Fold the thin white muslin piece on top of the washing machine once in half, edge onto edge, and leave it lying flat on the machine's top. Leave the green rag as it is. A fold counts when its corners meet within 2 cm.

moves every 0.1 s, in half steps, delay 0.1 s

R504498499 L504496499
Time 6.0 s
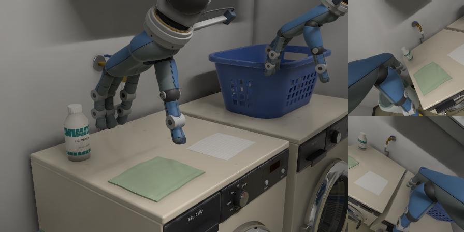C517 R593562565500600500425500566154t526483696i537667699m507668700r478668694e678409581 L483567455500600500575500434154t526517696i537333699m507332700r478331694e565419465

Li499500500m500503500
Li496500500m500531498r500517502
Li493500499m501569477r500566490
Li492500499m503584440r502593454
Li494499499m503559434r504577417
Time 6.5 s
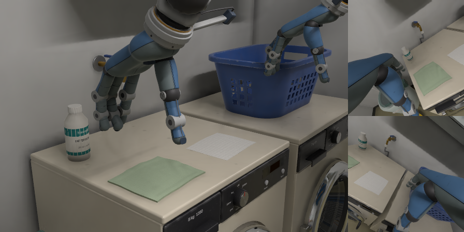C517 R593562565500600500425500566154t526483696i537667699m507668700r478668694e678409581 L483567455500600500575500434140t526517696i533334698m507371694r478360695e565419465

Lm503524454r504534428
Li499500500m501506483
Lm500502490
Lm500500493r500500498
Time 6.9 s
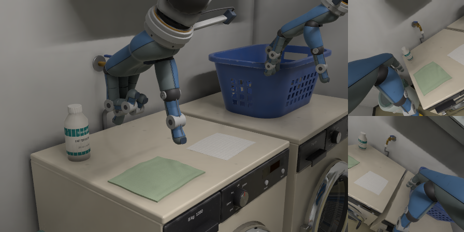C517 R594562565500600500425500566154t526483696i537667699m507668700r478668694e678409581 L483567455500600500575500434111t527518696i527332697m511430626r482436608e565419465

Ri499500500m500497500 Lm500500495
Ri496500500m500469498r500484502
Ri493500499m501431477r500434490
Ri492500499m503415440r502407454
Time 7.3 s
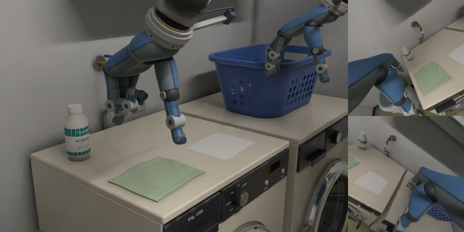C517 R593562565500600500425500566154t526483696i536667698m507658700r478664694e678409581 L483567455500600500575500434111t526518696i527333697m511430620r482436607e565419465

Ri494501499m503440434r504423417
Rm502476454r504466428
Ri499500500m501494482
Rm501498490r500500490
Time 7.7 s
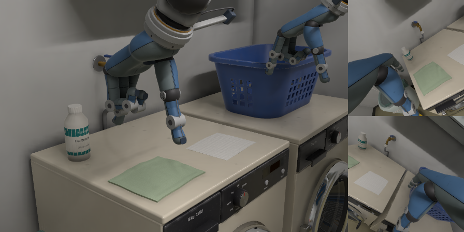C517 R594562565500600500425500566111t526482696i527668697m510571628r482564612e678409581 L483567455500600500575500434111t526518696i527333697m511430620r482436607e565419465

Rt500501500i500499500m501500493 Lt500499500i500501500
R500498500t500509502i499491503r500500499 L508496509t500491502i499509503
R497498494t500514502i499486502 L512496520t500486502i500513502
R490502490498500502500t500514501i500482501 L522500541502500500500t500486501i500517501
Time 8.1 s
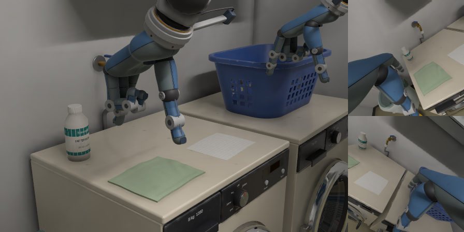C517 R593562565500600500425500566103t526487697i526662699m511570620r482564607e678409581 L483567455500600500575500434103t526513697i526338699m511430620r482436607e565419465

R481506485496498503500i500488500 L532502559i500512500
R472512483i500489500 L541508576504498497500i500511500
R464518481494498503500t500500498i500487500 L550514588t500500498i500513500
R458524482494498503500t500503498i500488500 L554520598503498495500t500497498i500512500
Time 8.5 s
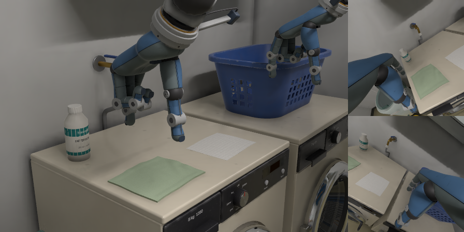C517 R591563563499600499425500566081t527500700i526645700m511570620r482564607e676410581 L486568462501600501575500434082t527500700i527355700m511430620r482436607e567419469

R452530483495498505500t500510500i500489500 L554526602503498495500t500490500i500512500
R448534486495498505500t500512500i500488500 L555530603505498495500t500488500i500512500
R445538488t500512500i500488500 L557532603t500488500i500512500
R441542489495498505500t500511500i500488500 L557536603506500497500t500489500i500512500
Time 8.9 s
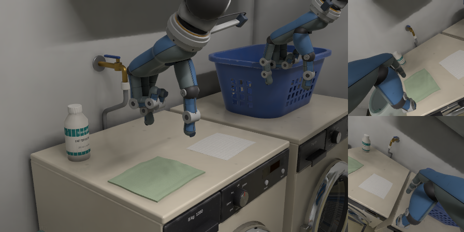C517 R582568561499600496424501565062t527510698i526626700m511570620r482564607e667416581 L495572479503600503577499436063t527490698i527374700m511430620r482436607e573419480

R439546491495498507500t500511500i501488500 L557540603506500497500t500489500i500512500e515532568
R438552496495498507500t500511500i501488500 L557544603506498497500t500489500i501512500e516538570
R436554498495498507500t500511500i501488500 L555546605506498497500t500489500i501512500e516542572
R435558498495498507500t500511500i501488500 L557548605505498495500t500489500i501512500e516544570
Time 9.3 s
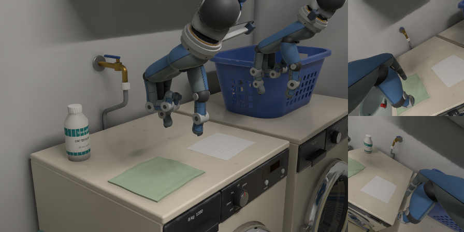C517 R573575559497600494423502564041t527524698i528611700m511570620r482564607e659425582 L503579495504600505577500436041t527476698i528388700m511430620r482436607e577423490

R433558499t500511500i501488500 L557550603505500495500t500489500i501512500e515548568
R433560501497498507500t500513500i501488500 L554550598505500495500t500487500i501512500
R435560502497498507500t500514500i501495500 L550550592506498497500t500486500i501505500
R440556506497498507500t500513500i501495500 L547548585t500487500i501506500e504540542
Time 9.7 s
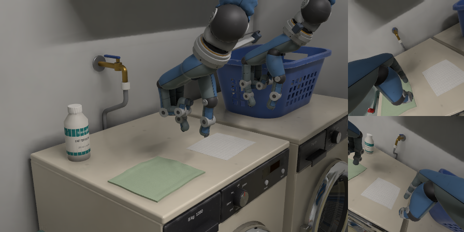C517 R563584559496600492422502563022t527536698i529598700m511570620r482564607e653432582 L510586508507600506578499437022t527464698i529402700m511430620r482436607e581428498

R444552505497498507500t500512500 L544544579506498497500t500488500e492532524
R448546506497498507500t500512500 L540540570t500488500i500503500e489528518
R454542507t500503499i500495499r500500499 L536536560t500497499i500504499m500500499r500500499
R460538506t500508497i501489497m500500496r500501496 L531532553504500499500t500492497i501510497m500500496r500500496e491530518
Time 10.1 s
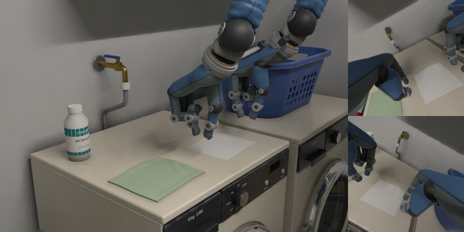C517 R553593560494599490422502562001t527554698i530593700m511570620r482564607e645444583 L517594522508599509579499438002t527446698i530407700m511430620r482436607e583433505

R466532505499500504500t500502500i500499500m499500500r500501500 L527526546t500498499i500501499m501500500r500500499e482522503
R473526505499500504500t500507499i500497499m500500498r500500498 L524522538t500493499i500504499m500500498r500500498e476516494
R478520504499500504500t501511497i501493497m500499495r500500495 L518516529502500500500t501490498i501507498m500500495r500500496e479516496
R486514503t500499500i500503500m500500501r500499501 L514510522t501488496i502511496m500501495r500500495e484516501
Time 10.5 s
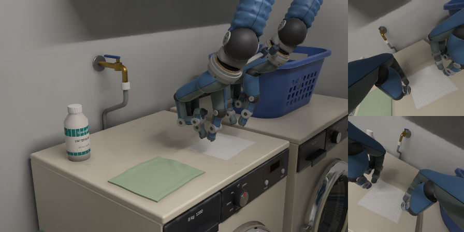C517 R548598560494599489421502562000t527558697i530588699m511570618r482565605e643448583 L521598528509599509579499438000t527442697i530412699m511430618r482436605e582435507

Rt499496502i499508502 Lt499504502i499492502m500500504r500500503e488514500
Rr500500505 L507500507
hold
R502496502m500500501
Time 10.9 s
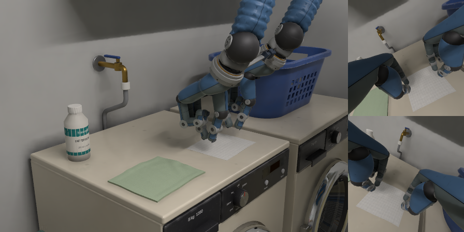C517 R545600561493599488421501562000t526558698i530592700m511570619r482564606e642451584 L522600531509599510578499438000t526442698i530408700m511430619r482436606e582436507

R502496502
hold
hold
hold
R506494501 L506494501
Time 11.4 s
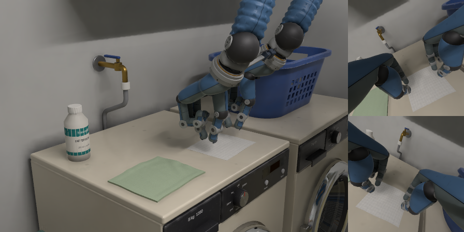C517 R545600561492599488421501562000t526557698i530592700m511570620r482565607e642451584 L522600531509599510578499438000t526443698i530407700m511430620r482436606e582436507

hold
hold
hold
L504496499
hold
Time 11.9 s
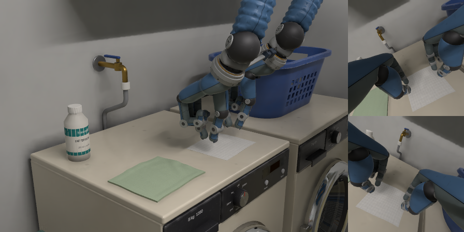C517 R546600561492599488421501562000t526558698i530592700m511570620r482565607e642451584 L522600531509599510578499438000t526443698i530407700m511430620r482436606e582436507

hold
R504502499 L504502499
R504510499 L504510499
R504520499 L502520500
R504530499 L502528500500500498500
R504532499 L502532500
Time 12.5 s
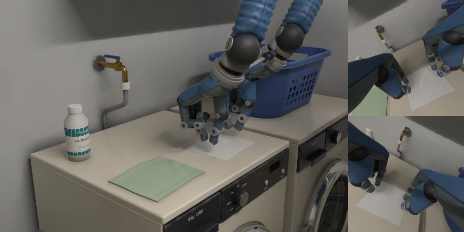C517 R546602561492599488421501562000t526558698i530592700m511570620r482565607e641452584 L522602531509599510579499438000t526443698i530407700m511430620r482436606e582437507

R504530497 L504532499
R504524497 L504524499
R504516499 L504516499e488530512
R504508499
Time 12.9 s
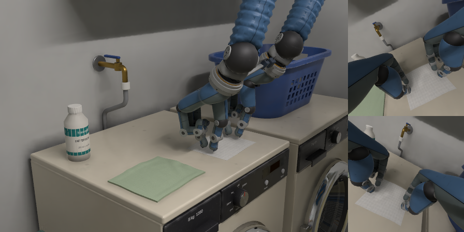C517 R546607561492599488421501562000t526558698i530592700m511570620r482565607e639456585 L522607531510599510578498438000t526443698i530407700m511430620r482436606e579442509

R504504499 L504504499
hold
hold
hold
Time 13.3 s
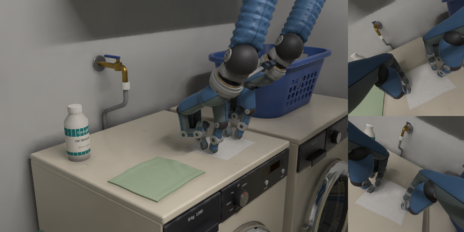C517 R546608560492599488421501562000t526558698i530592700m511570620r482565607e639457585 L522608531510599510578498438000t526443698i530407700m511430620r482436606e579443510

hold
R504498501
R504500501 L504500499
R504504501 L504504499
R504506499 L502506500
R502506500 L502506500
R502506500 L502506500
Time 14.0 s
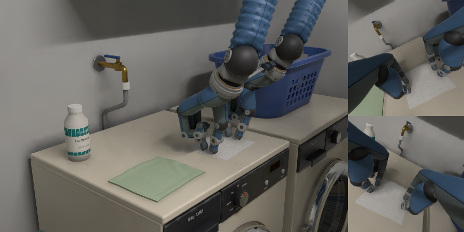C517 R546609561492599488421501562000t526558698i530592700m511570620r482565607e639458585 L522609531510599510578498438000t526443698i530408700m511430620r482436606e579444510

R504508499 L504506499
hold
hold
Ri499500501 L504506499500500500500
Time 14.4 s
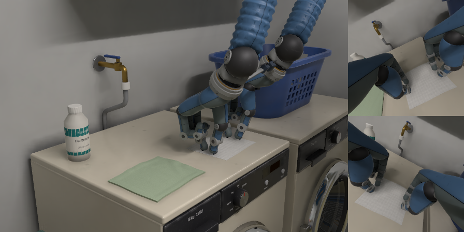C517 R546609560492599488421501562000t526558698i530592700m511570620r482565607e639458585 L522609531510599510578499438000t526443698i530408700m511430620r482436606e578444510

Li499499501
Rt501499500
hold
R506506499t500505500i500495500 L506504499t500494500i500504500
R507504497i501495500 L507504497i500505500
